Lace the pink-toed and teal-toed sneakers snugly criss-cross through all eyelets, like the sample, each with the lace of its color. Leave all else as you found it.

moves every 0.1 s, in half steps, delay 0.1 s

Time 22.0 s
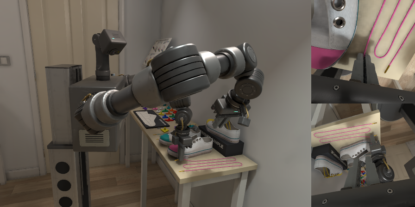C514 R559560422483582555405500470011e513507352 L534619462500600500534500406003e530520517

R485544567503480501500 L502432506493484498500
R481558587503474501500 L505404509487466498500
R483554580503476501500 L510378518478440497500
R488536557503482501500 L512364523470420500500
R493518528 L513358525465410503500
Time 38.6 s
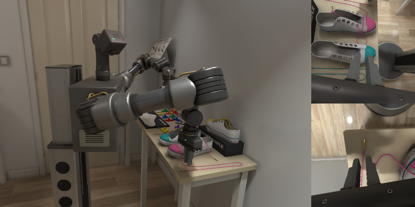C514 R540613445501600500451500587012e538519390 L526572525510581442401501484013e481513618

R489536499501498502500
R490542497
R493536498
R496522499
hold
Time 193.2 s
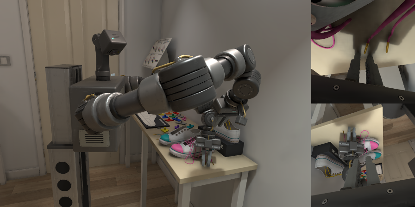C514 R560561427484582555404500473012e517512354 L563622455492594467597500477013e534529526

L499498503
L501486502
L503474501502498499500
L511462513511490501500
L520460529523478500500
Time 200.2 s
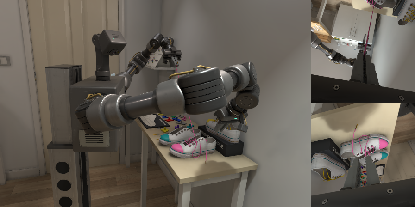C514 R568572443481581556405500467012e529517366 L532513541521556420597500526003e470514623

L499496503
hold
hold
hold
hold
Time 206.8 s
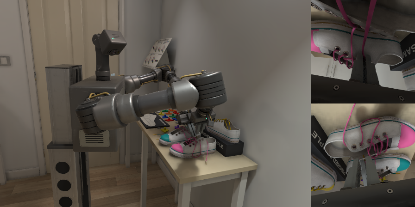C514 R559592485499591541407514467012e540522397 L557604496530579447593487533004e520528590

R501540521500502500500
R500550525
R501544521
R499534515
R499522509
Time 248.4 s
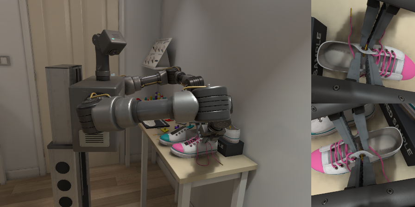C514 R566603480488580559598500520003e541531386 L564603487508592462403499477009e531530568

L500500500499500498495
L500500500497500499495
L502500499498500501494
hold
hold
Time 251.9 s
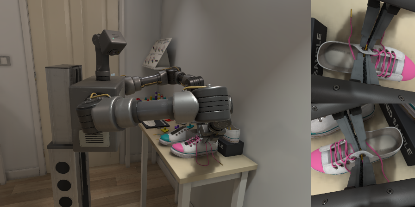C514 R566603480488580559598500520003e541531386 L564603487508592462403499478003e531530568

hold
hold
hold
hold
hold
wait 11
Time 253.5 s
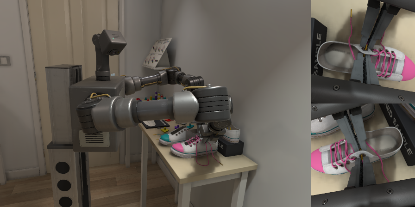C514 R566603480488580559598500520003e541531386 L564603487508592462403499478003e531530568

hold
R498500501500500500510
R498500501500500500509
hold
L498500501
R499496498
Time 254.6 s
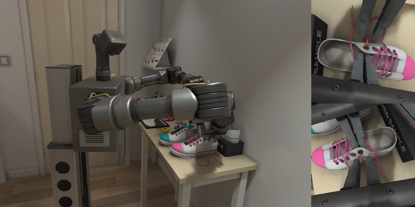C514 R568597476488580559598500520012e539528384 L564604488508594467403500476004e531529566

R549430458 L496522508544492512500e510460387
R540450469 L498522507544492512500e504458376
R523470482 L502516506535494509500e498470401
hold
hold
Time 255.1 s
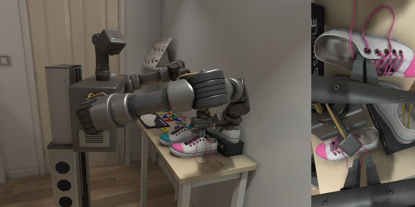C514 R577584468488580559598500520012e536520383 L564608489500600499404500471004e533521542

hold
hold
hold
hold
hold
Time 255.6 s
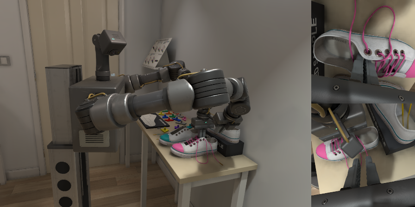C514 R577584468488580559598500520012e536520383 L564608490500600499404500470003e533521540

hold
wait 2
R498498494494510506500
R497498484484526516500 L499500503503500501500
R495494472473548526500 L499504504512502504500e496488463
R492494463465566535500 L501508510523502507500e491482429
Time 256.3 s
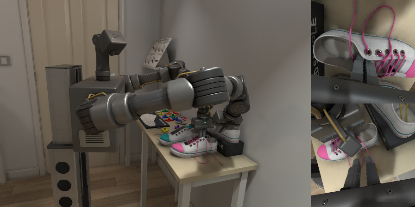C514 R577584466489583555599507509012e536519383 L564608490499600500404499471003e533521540

R489492455460580537500 L506512513530504509500e489490405
R490494451457588536500 L513512514532506508500
R492492452455592530500 L527506512523508505500
R491492455456594526500e493464536 L537500509513508502500
R489492455460594518500e491462535 L534498505507508496500
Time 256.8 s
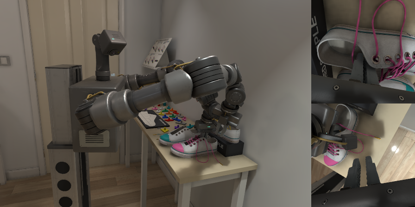C514 R575582455494595531575524439012e535512388 L568610492494597522403500475003e531520520

R490492457462590513500e486458534 L520498504503504490500
R492494465471572508500e486462532 L509490501499502490500
R497496478480552505500e486468528 L503476501493500492500
R500504494489540504500e494486521 L500456500487502492500
R505510509495542504500 L499440503482502491500
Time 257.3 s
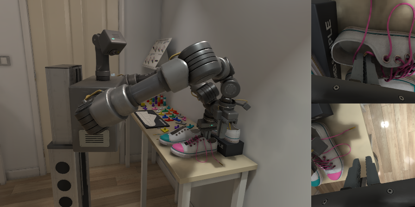C514 R573581447498600509523509403012e532503395 L571607493500598521403505477003e530519519

R513520525498562505500e513514532 L492428513480502492500
R519528536496586508500e519524542 L482428529482500496500
R521534544497602510500e521530550 L468428549484500501500
R520536546497606510500e520530552 L457432565487500505500e465436601
R522538545497608510500e520536552 L453434573487500506500e458438599
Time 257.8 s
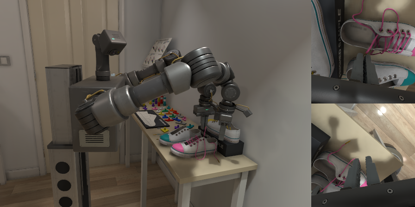C514 R577587454497600508461506408012e535506403 L567591500504600507403506477003e527506539

R522542545494606508500e517534557 L452438569490500508500e456448593
R519554542493588504500e517542556 L462452555492500507500
R515570537492564501500e517548551 L475468538
R508586531491538499500 L489484518497500503500
R506592525490522497500
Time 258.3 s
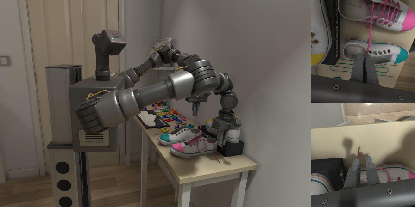C514 R581600464497600505410499457012e539516416 L558579513501600500403501477003e518496559

R502576518492512496500 L500500500
R501550515494506496500
R500524506
R501508502
hold
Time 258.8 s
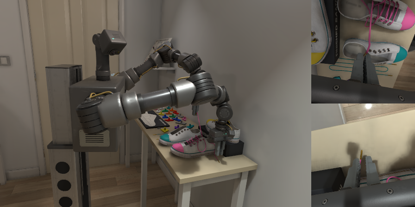C514 R582614468500600500407500464012e541526424 L558579513500600499403500477003e518495560

hold
hold
hold
R503520516500522500500
R506542530500540500500
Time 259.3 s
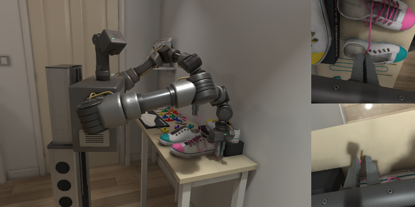C514 R582614468500600500406500465012e541526424 L558579513500600499403500477003e518495560

R504552530500538500500 L500500500
R504540518500520500500
R500524506500508500500
R500510500
R500504500
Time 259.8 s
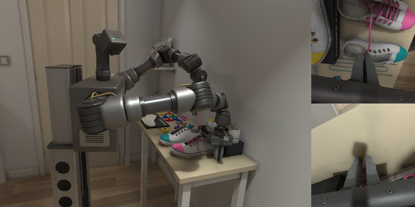C514 R583623473499600500401499485012e542535430 L558579513500600499403500477003e518495560

R501504502499500498488
hold
hold
hold
R500502500
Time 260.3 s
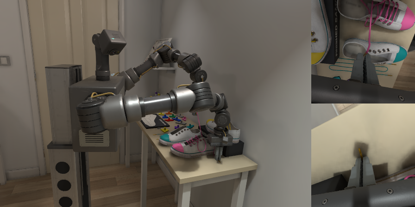C514 R583623473500600499401500486002e542535430 L558579513500600499403500477003e518495560

R500494500
R500486500
R500476500
R500472500
R499480498
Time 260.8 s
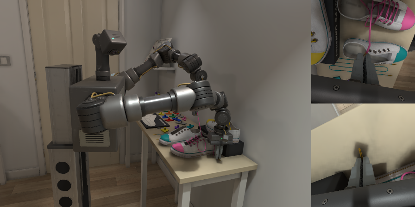C514 R583620473500600499401500485002e542534430 L558579513500600499403499477003e518495560

hold
hold
R500500500
hold
R500492500
R497478499
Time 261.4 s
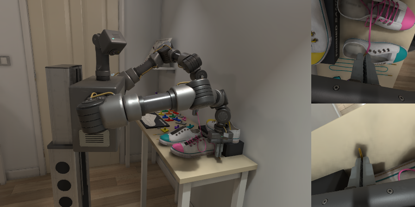C514 R583618473500600499401500485002e542532430 L558579513500600499403500477003e518495560

R494454494500498500500
R485430488e488438479
R475412477498496501500e481416470 L496500508502500499500
R468402467496496501500e475408464 L495500523504502501500
R463402460496494499500e471408457 L491500549509502501500
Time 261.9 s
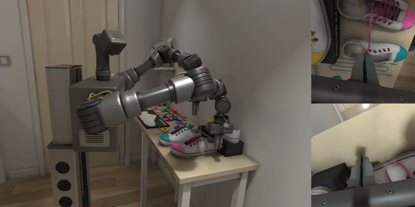C514 R579604470501600499401500484002e540522426 L558579514500600500403500477003e518495560

R461402459496494499500e466410457 L486500577513502502500
R465408453494496500500e461414460 L482496595516502503500
R473420446492496501500e458422470 L480492604518502504500e468474530
R489438430487498500500e463438477 L479488606520502504500e462466519
R505456410482498498500 L478484609522500503500e462466517
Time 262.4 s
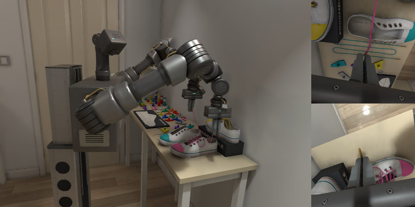C514 R572583458502600494402500480002e532501416 L554578534497599512402500479003e513492567

R516468399478500497500 L477482605523500505500e469474519
R521476396477500495500 L479482604521500506500e473482520
R521478406477500495500 L481484593518500504500
R517480420482500496500 L485484573516500503500e479484507
R512480441486500496500 L488482553513500502500e480476492
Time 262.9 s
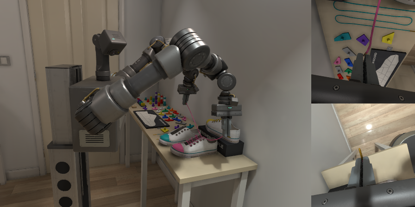C514 R576575435505597477402500479002e526493411 L549574559494596528402500479003e505486572

R510484454489500498500 L491482541511500502500e482476485
R507488466491500499500 L493484530509500501500e486484490
R505490477 L495490523507500502500e492492494
R502494489496500499500 L496494514
hold
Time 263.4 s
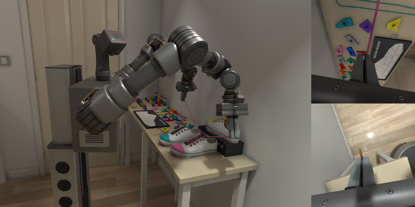C514 R578572426506595470402500479002e525491411 L547571567493593535402500479003e502482570

L500498500
hold
hold
hold
hold
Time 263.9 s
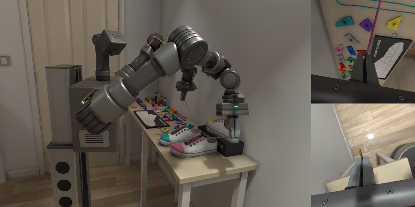C514 R578572425506595469402500479002e525491411 L547570567493593535402500479003e501482570

hold
hold
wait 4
R500496494 L498496505
R501494489 L497496510
R501496491 L497496510
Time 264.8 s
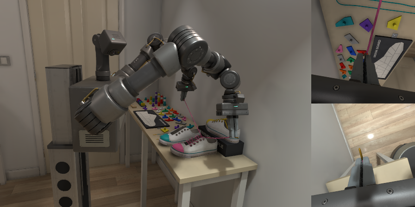C514 R578572425506595469402500479002e525491411 L547570568493593535402500479004e501482570

R501498496
hold
hold
hold
hold
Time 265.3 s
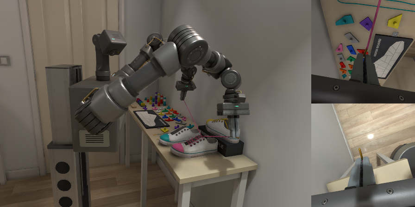C514 R578571424506595469402500479002e524490410 L547570569493593535402500479004e501482571

hold
hold
R502498493 L499496504
R502496489 L499494509
L497496510
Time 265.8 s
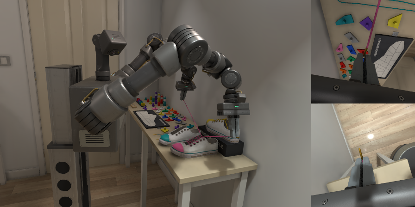C514 R578571424506595469402500479002e524490410 L547570569493593535402500479004e501482571

L498498505
R499498498
hold
hold
R490500520506502500500 L501496491
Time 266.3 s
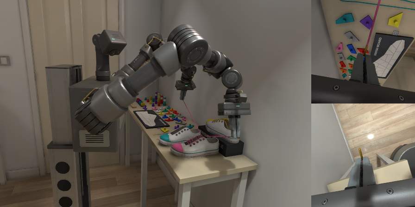C514 R578571423506595469402500479002e524490409 L547569570493593535402500479004e500482572

R480504547515506499500 L502490482497500499500
R466510588526514502500e496494495 L505482466
R453516615533520504500e498498494 L509474453496500499500
R444520627535522505500e506508487 L512468441494500500500
R441530617534526505500e519526475 L513468439493500498500
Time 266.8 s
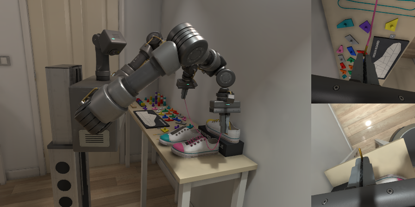C514 R571573440503599485401502489002e524489408 L548566563493594533402500479003e500480568

R430556587525536504500e529540467 L515468438493500498500
R418584557515546501500 L512470441
R409606535506554500500 L509478457496500499500
R405614524504556501500 L506484468496502499500
R409612518503556501500e538568500 L505490477489508499500
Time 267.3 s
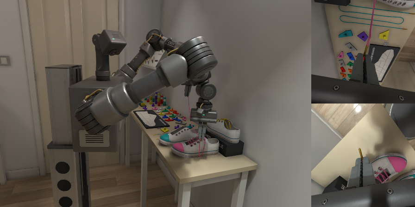C514 R553591457501600499403501524002e531499402 L551559550494596529402500479003e501478559

R417608516501554502500e537570511 L506490475479518501500
R432598511500552500500e536576517 L511486458463532498500
R446588510500546500500 L515480440450546496500
R470572512500532500500 L518474424446560491500
R490560514500520500500 L520468415451572487500
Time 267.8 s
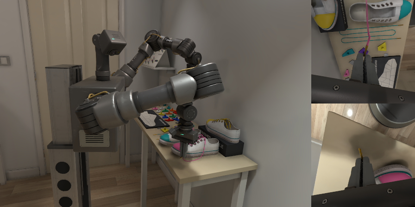C514 R536615460500600500421500561002e539517404 L554555540500600504400499504003e498478567

R503542514 L521460406466586486500e507510515
R505526509500504500510 L521456396482596485500e514492461
R505512502 L523452387496604482500
L522450385499606479500
R499486498 L523448387501608478500
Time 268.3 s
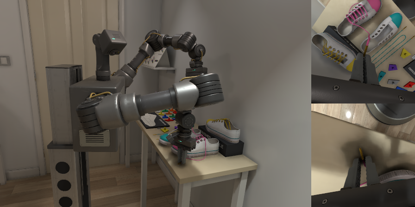C514 R536623462500600500425500566012e542525409 L559545516504598482431515571003e499478566

R500468500500498500500 L523454393499606477500
R506440494502490499500 L521468396498604475500
R513418481506478498500 L518488397493604473500
R522398459514458497500e463428409 L516510397488604470500
R530390439520440495500 L513524401484602465500
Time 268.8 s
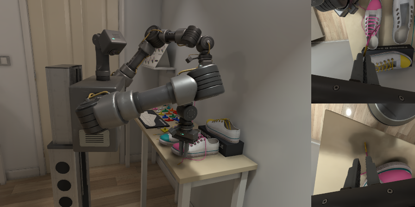C514 R538610460501600502419499559012e540518404 L564538490505597476515523596003e500474544

R539390428521430493500 L513532403483600462500
R544396426522432490500 L512536405484598459500
R556406422525442494500 L507542409486594458500e524520483
R567414418528454497500 L499552416489586461500e522518478
R577422415530462500500 L479576431497570472500
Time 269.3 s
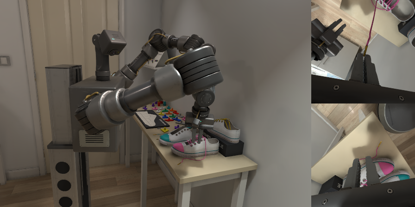C514 R549585442500598522401498511012e527507373 L566546467509591459585514550003e506479540

R582424413532466500500 L460602446504558482500
R581428415532470500500e469496460 L445620455509550490500
R575434424529472499500 L440626459511548494500e535542459
R558448442522478497500 L437628458511548496500e540552455
R538466462514486497500 L438626460509548497500e543560454
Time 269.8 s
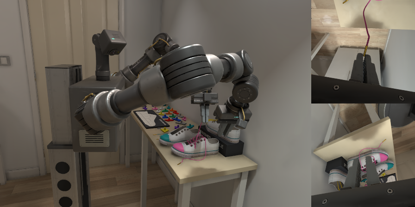C514 R567567422491589545401498484012e517506358 L556572454501592462600501505003e512485531

R518482483 L435616459508548497500e541564454
R506494494502498499500 L430608456504550499500e543572458
L425598454500554500500e538572457
L422590451497556503500e533572455
L422584451493556504500e529574454
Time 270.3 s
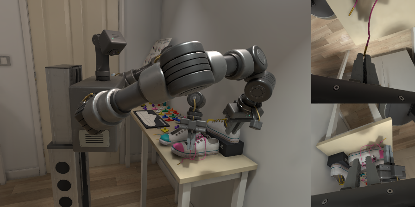C514 R571564419490587549402500479012e517505359 L539599443487594468593501463003e522501520

L430580456493552504500e526580459
L457572481496538501500e520566472
L487564505501524497500e516554486
L512554523504510494500e516540503
L519544525504504494500e517542507
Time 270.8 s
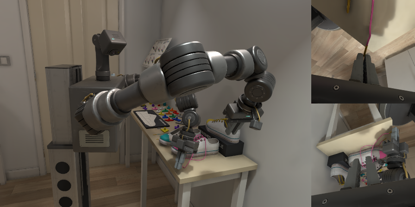C514 R571564419490587549402500480012e517505359 L528617438475593472576501435003e528518511

L517530519e513530508
L510520509503500497509e508522504
L503510503
hold
hold
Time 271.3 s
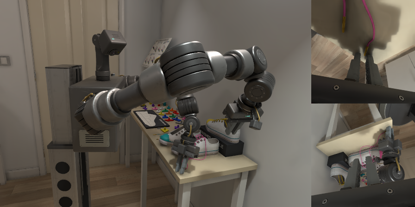C514 R571564419490587549402500479012e517505359 L531623441478594475575500434012e530525513

L500498500
L500486500
L501468502500498500500
L501438508502492499500
L503412520506482498500
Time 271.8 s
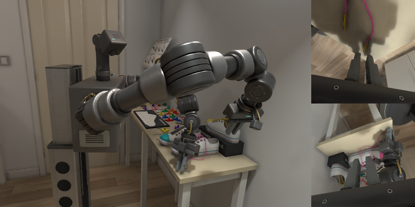C514 R571564419490587549402500480012e517505359 L531619441478594475576500435012e530523513

L508392542513464495500
L512382559517448494500
L512382568519440494500
L514386571516436492500
L518402572516426497500
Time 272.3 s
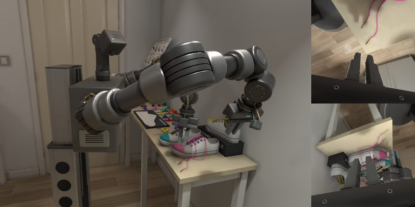C514 R571564419490587549402500479012e517505359 L534592453491597480594502466012e524504524

L523422573516414503500
L529446573514402510500
L533464573513396513500e490482539
L535472573512392511500
L533472573512390511500
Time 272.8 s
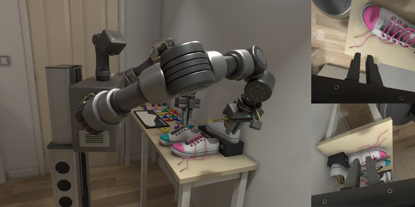C514 R571564419490587549402500480012e517505359 L540577470498599488591507541012e519493536

L533472573511388509500
L533474573511390507500
L533474573512390504500e487486523
L531472574511390502500e480478522
L524474576505390502500e474474543
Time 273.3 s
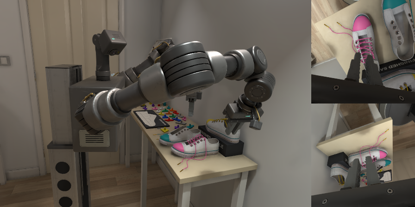C514 R571564419490587549402500480012e517505359 L548571488500600496521504598012e518492545

R498498501 L511478581494394502500e478488579
L495484590480398503500e477508630
L485490600472400503500
L478492603465402508500
L475492599462404513500
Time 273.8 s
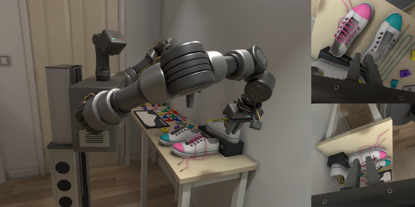C514 R571564419490587549402500480012e517505359 L549566509503599485439514578012e512491568

L474490598462404519500
L475492599460406524500e421568645
L477492599459410529500
L478492592462418530500
L482494572469438527500
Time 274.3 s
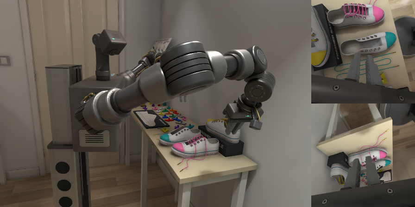C514 R571564419490587549402500480012e517505359 L543564533509590457401513506012e495507606

L488496546479458520500
L495498523489478512500
hold
hold
hold
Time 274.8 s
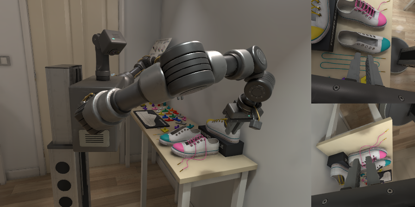C514 R571564419490587549402500480012e517505359 L541563542511585448402500479012e485517618

hold
hold
hold
hold
hold
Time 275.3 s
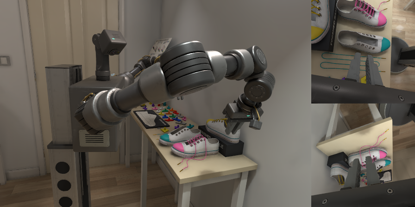C514 R571564419490587549402500480012e517505359 L541563542511585449402500479012e485516618

hold
hold
hold
hold
hold
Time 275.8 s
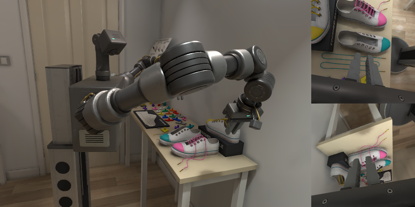C514 R571564419490587549402500480012e517505359 L541563542511585449402500479012e485516618

hold
hold
hold
hold
hold
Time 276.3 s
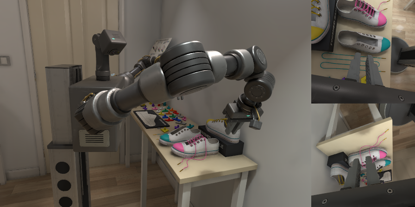C514 R571564419490587549402500480012e517505359 L541563542511585449402500479012e485516618

hold
hold
hold
hold
hold
